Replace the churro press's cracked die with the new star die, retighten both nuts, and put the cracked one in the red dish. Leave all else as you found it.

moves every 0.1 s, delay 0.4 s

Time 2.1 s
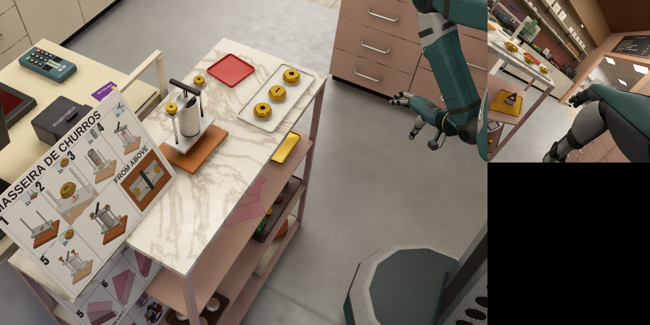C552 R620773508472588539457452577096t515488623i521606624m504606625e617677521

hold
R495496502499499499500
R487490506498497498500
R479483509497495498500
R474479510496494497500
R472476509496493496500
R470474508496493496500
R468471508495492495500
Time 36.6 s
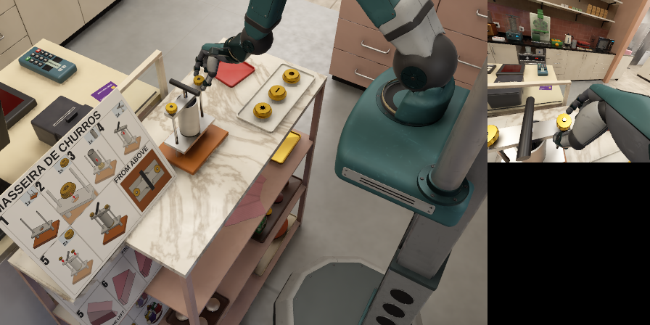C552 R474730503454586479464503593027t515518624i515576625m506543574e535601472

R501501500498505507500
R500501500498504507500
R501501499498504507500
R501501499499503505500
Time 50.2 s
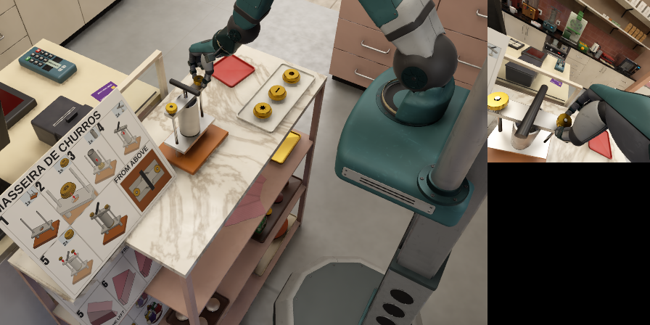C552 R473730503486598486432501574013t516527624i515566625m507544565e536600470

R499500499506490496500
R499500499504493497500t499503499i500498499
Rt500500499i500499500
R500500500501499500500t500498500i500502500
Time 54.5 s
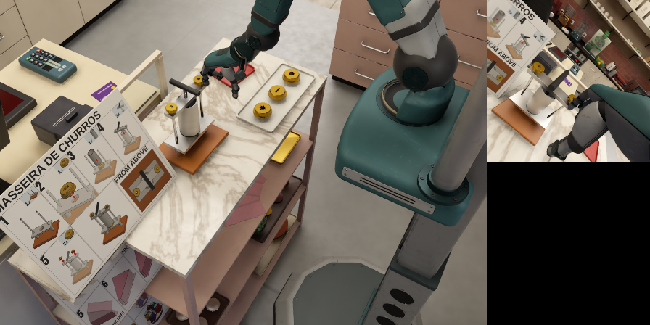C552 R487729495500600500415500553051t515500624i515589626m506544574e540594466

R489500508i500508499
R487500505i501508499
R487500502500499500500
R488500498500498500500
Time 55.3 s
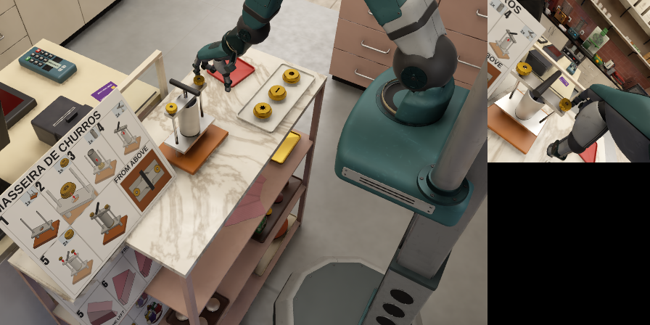C552 R481729501500600500416500555055t515500624i515597624m506544574e539596468

Ri500497500
hold
hold
hold
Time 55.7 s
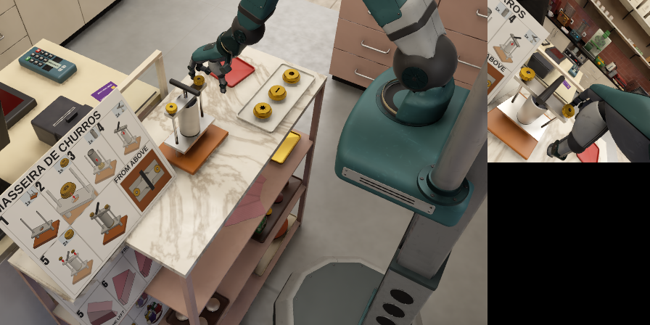C552 R479729499500600500415500553054t515500624i515595625m506544574e537596467

hold
Ri500498501
R501500499
Ri500497501
R501499499
hold
R501500499i500496500
hold
R498501501t500504500i500497500
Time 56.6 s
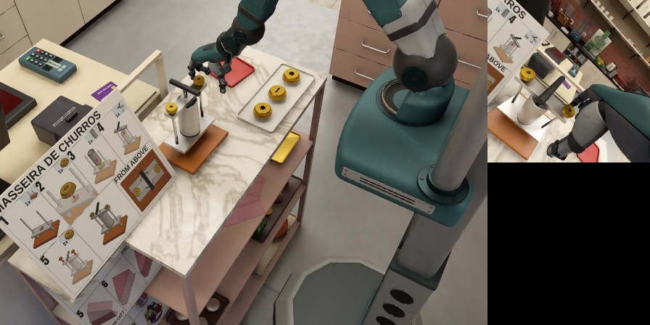C552 R479729499499600500415500553054t515500624i515595625m506544574e537596467

R495501503t500508500i501493501m500500498
R491502506t500511501i501491502m500500497
R488502508t500513500i501488501
R488501508t500509500i500492500m501500497
R492500506t500507499i500493499m501500497
R495499503t500502500i499499499m500500503
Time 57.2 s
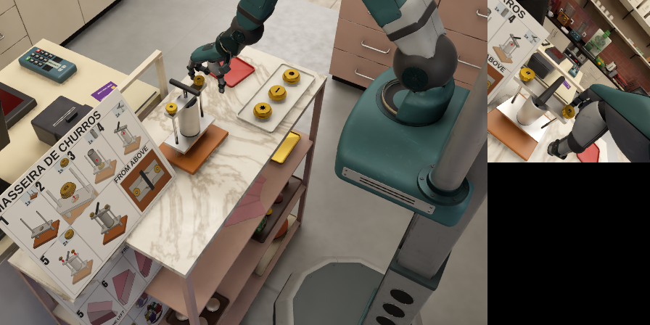C552 R478729499500600500415500553049t515503624i515592625m506544574e537597468

Rt500502500i500496499
Rt500501500i500495499
Rt500501500i500497500m500500502
Rt500503500i500497500m500500501
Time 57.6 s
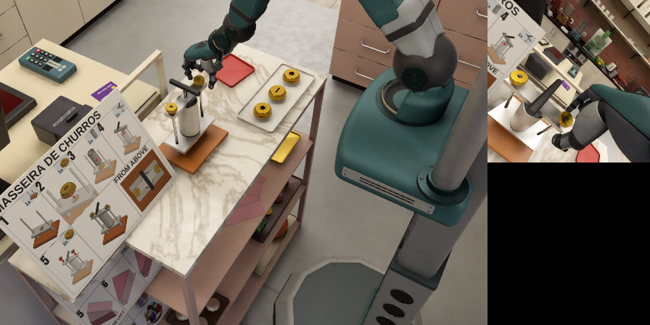C552 R474730502500600500415500553031t515515624i516580626m507544570e535599469

Rt500504500i500496500
Rt500504500
Rt500504500i500496500
Rt500504500i500496500
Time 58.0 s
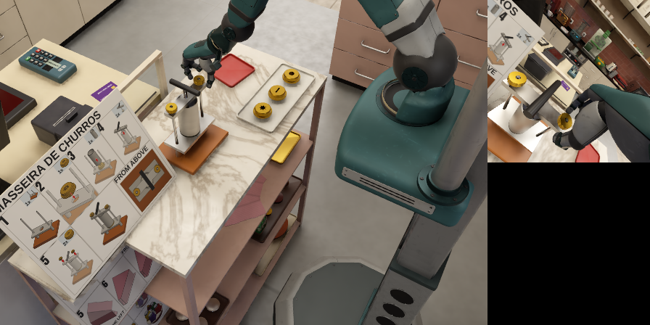C552 R473730502500600500415500553027t515517624i515576625m506543574e535599469

Rt500504500i500496500
Rt500504500i500496500
Rt500504500i500496500
Rt500504500i500496500
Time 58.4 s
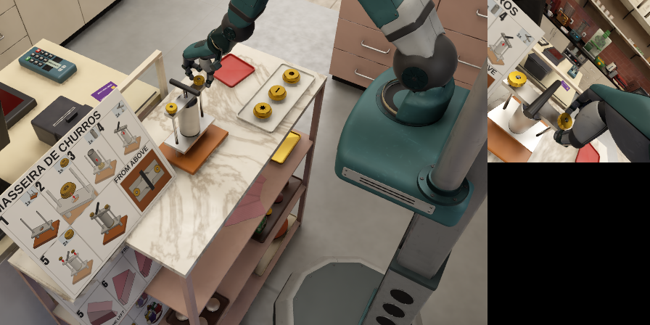C552 R473730502500600500415500553021t515522624i516572625m506543574e535599469

Rt500504500i500501500
Rt500502500
Rt500504499i500495499m500500499
Rt500508498i500490498m500500497
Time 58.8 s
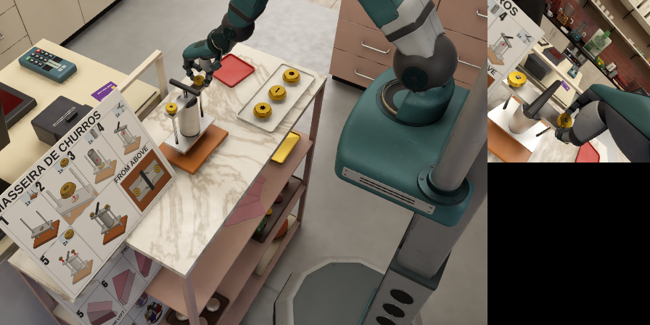C552 R473730502500600500415500553014t515526624i516568625m506543574e535599469

Rt500511497i501487497
Rm500500497
Rt501512497i502488497m500500497
Rm500500497
Rm500500497
Rm500500497
hold
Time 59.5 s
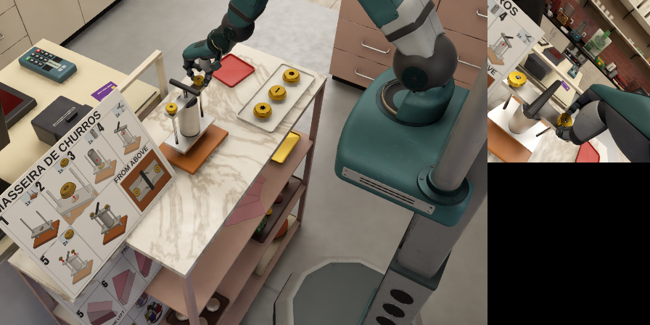C552 R473730502500600500415500553011t515529624i515567625m506544571e535599469

R500499500m500500497
R500498500
R500496500m500500497
R500496500
hold
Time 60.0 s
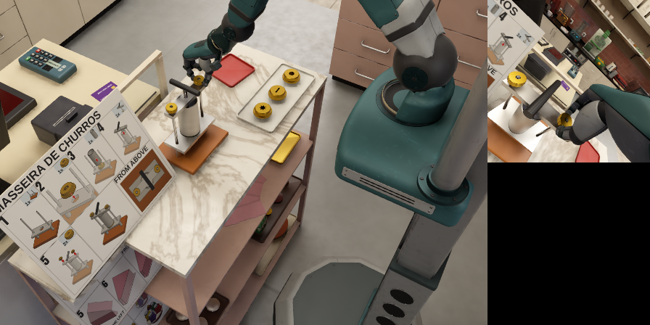C552 R473730502500600500415500553011t516529624i515567625m506544567e535599469

Rm500501499
hold
hold
R501499500t500506499i501494499
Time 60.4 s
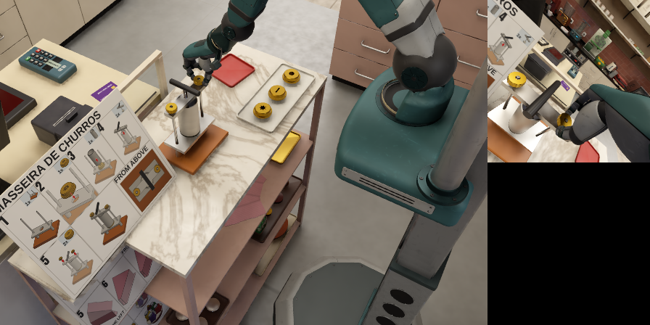C552 R473729502500600500415500553011t516529624i515567625m506544563e535599469

R501501500t500501500i500501500m500499500
R501502500498503501500t500498500i500502500
R501501500496507502500t500496500i500504500
R501501501494510504500t500490500i500509500m500500503
R501501501493512505500m500500506
R502501501493513505500i500504500m500499507
R502500501493513506500m500499507
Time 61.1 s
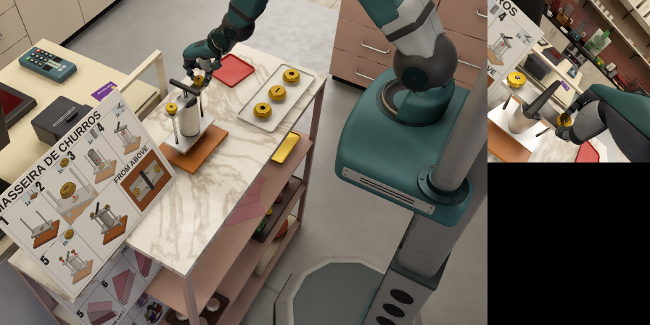C552 R473729502499600499416500554013t516528625i515568626m506544563e535599469

R502500501492514507500m500500506
R502501501492515508500
R502501501492515509500
R502501500493514509500t500501500
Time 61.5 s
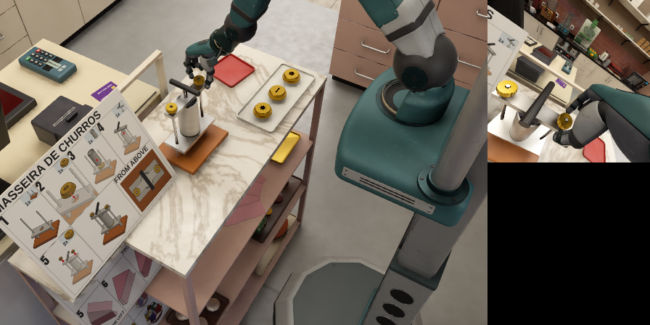C552 R473730502492599491425500567026t516519625i515576626m506543568e535599469

R503501500493514509500
R503501501493514510500
R502501501494513511500
R502501500495512511500t499500500
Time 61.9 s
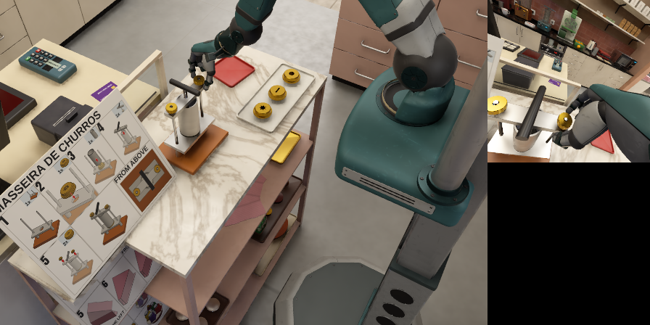C552 R473730502478596483441501581027t516518625i516576626m506543574e536600470

R502501500495511510500
R503502500495510510500
R502502500496509510500
R502501500497508510500
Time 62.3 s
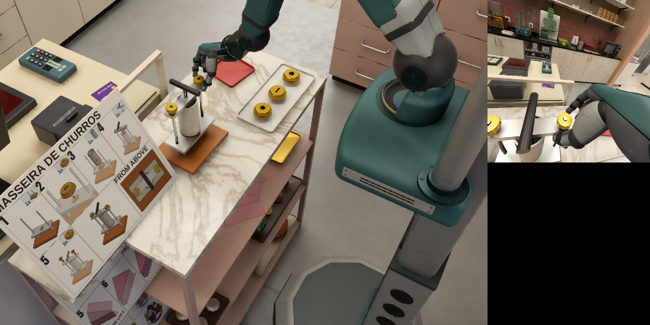C552 R474730502461590480457502590026t516518625i516576626m506543574e535601471

R502501500497506509500
R502501500497506508500
R501501500498505507500
R501501499498504506500
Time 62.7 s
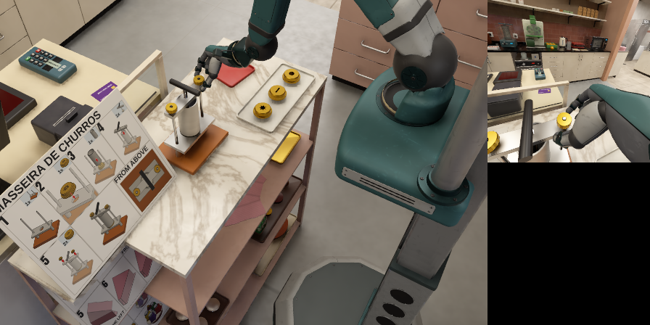C552 R474730502446582480470503595026t515518625i516576626m506543574e534603473

R501501499499502504500
hold
hold
Rt500506500i499495500
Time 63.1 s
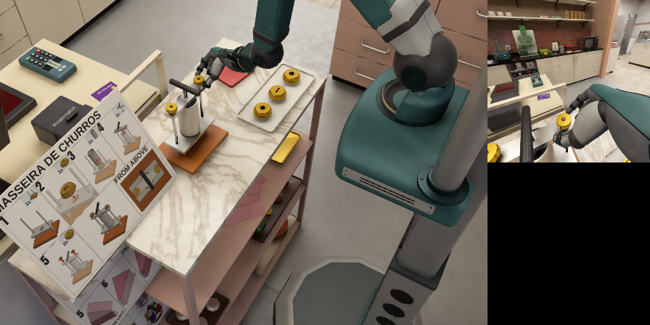C552 R474730503435574482478504597026t515518625i516576626m506543574e532606474

hold
Rt500506500i500494500
Rt500505500i500494500
Rt500505500i500494500
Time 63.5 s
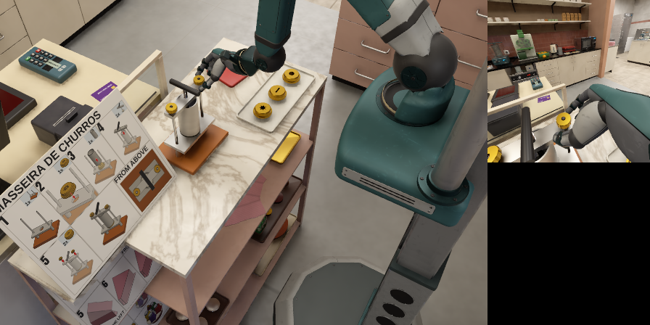C552 R474730502432572483480504598026t515519625i515576626m506543574e531607475

Rt500505500i500494500
Rt500501499i500497499
R500500500t500506498i501492498m500500499
Rt501508498i502491498m500500497
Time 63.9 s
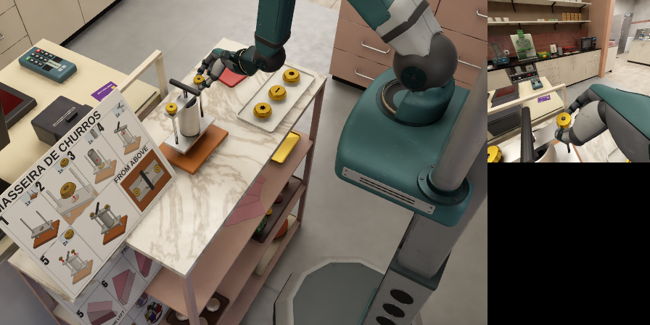C552 R474730502432572483480504598015t515526625i515569626m506543574e531607475

Rt501509498i502490498
Rt501510498i502489497m500500497
Rt501511498i501488497m500500497
Rt500507499i500491498m500500497
Rm500500497
R499499500501498498500m500500497
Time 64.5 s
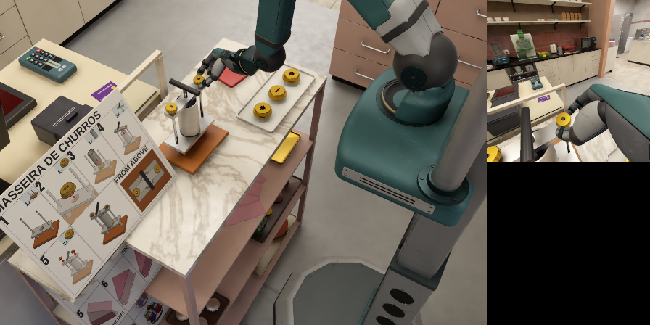C552 R474730502432572483480504598012t515528624i516567626m506543571e531607475

R499499500502497495500m500500497
R499499501502496493500m500500497
R499499501502495492500t501508497i502489497
R498499500503494492500t501507498i502492498m500501498
R498499500503493491500
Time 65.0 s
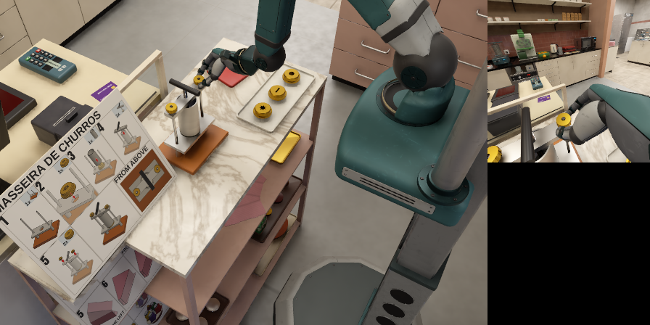C552 R474730502433573483479504598012t515528625i515567626m507544567e531606474

R498499500504492490500i501492498
R498498499504490490500
R497498499505489489500t500508498
R497498500505489489500t500509498i501490498
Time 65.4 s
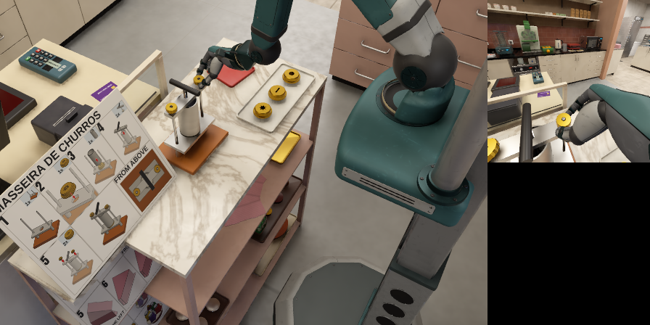C552 R474730503443580481473503596012t515528624i515566626m507544564e533604473

R498498500506488490500t500510497i502489497
R498498499507487490500t500508498i502491498m500501499
R498499499507486490500t500507498i502492498
R498499499507486490500t500508498i501490497
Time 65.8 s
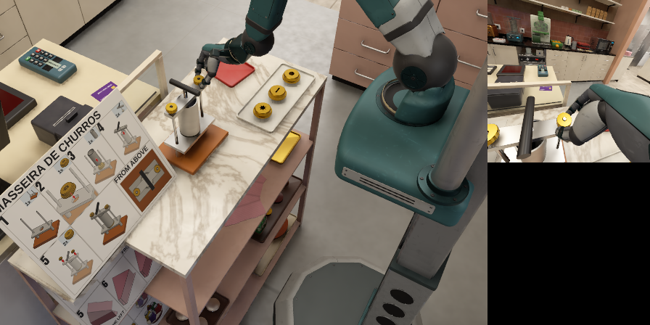C552 R474730503457588480461502592013t516528624i515566626m507545564e535601472

R498498499507485491500t500507499i501492498
R498499499508485492500
R498499498508485493500t499509498i501490498
R498499498508486493500t499507498i501492498
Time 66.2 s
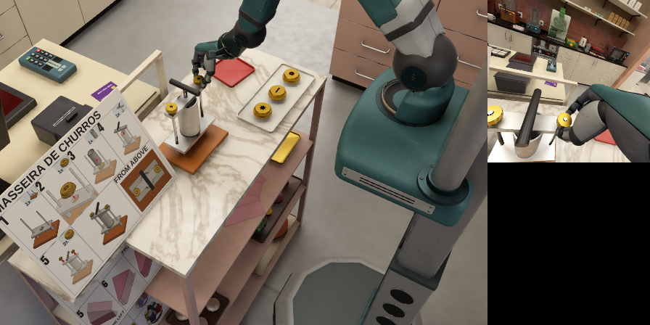C552 R474730503474595482445501583013t516528624i515566626m507545563e536600471

R498500498507487494500m500499501
R499500499507488495500
R499500499506489496500
R499499499505491497500t500505499i501494499
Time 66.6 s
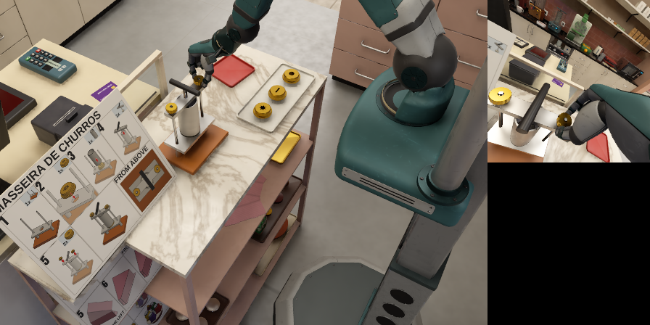C552 R473730503489599489429500570013t516528625i515566625m507546563e536599470

R500500499503494498500t500502500i500498500
Rt500499500i500501500
Rt500497500i500503500
R500500500t500495500i500505500
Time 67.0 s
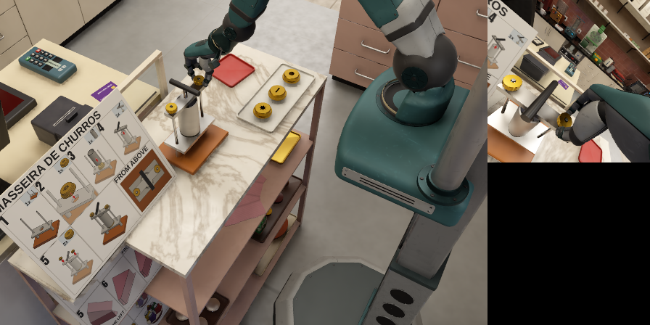C552 R473730503498600497418500557013t515528624i515566625m507545563e535599469

Rt500483500i501517500m500499504
Rt499475500i500525500m500500506
Ri500520500m500500506
Ri500510499m500500506
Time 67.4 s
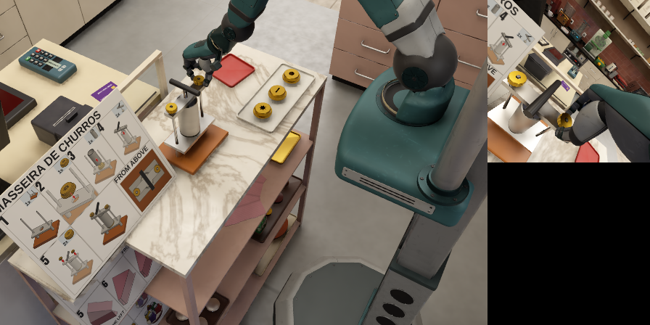C552 R473730502500600500415500552015t516526624i515568626m507545563e535599469

Rm500499505
R501500500
R504500497t501500500
R509500495
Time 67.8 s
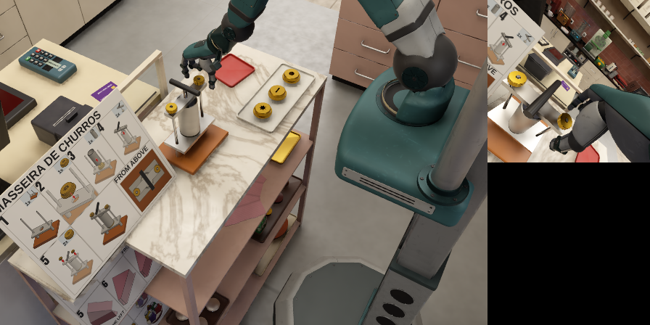C552 R473730502500600500415500553048t515504625i515591626m507544569e535599469

R512500493
R513500492
R511500493500500500500
R508500494
